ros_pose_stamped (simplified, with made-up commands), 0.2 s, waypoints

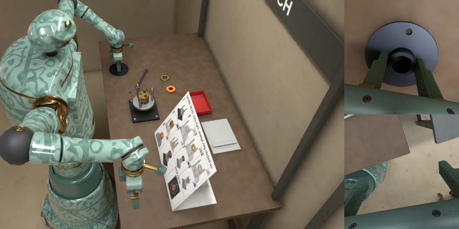R 330 -464 319, 0 0 -100, 0 -100 0, 110. L 253 509 22, 0 0 -100, 10 -99 0, 42. Base. Camera 347 -1014 1290, 10 66 -74, 99 -10 5
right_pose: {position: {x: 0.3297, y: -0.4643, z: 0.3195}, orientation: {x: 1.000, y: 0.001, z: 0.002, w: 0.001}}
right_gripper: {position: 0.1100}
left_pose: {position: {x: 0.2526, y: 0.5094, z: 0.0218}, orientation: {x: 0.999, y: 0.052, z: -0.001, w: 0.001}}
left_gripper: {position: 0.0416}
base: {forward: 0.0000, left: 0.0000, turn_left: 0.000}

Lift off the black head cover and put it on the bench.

right_pose: {position: {x: 0.3298, y: -0.4649, z: 0.3193}, orientation: {x: 1.000, y: 0.001, z: 0.003, w: 0.001}}
left_pose: {position: {x: 0.2523, y: 0.5086, z: 0.0215}, orientation: {x: 0.999, y: 0.052, z: -0.001, w: 0.002}}
left_gripper: {position: 0.0566}
base: {forward: 0.0000, left: -0.0001, turn_left: 0.000}
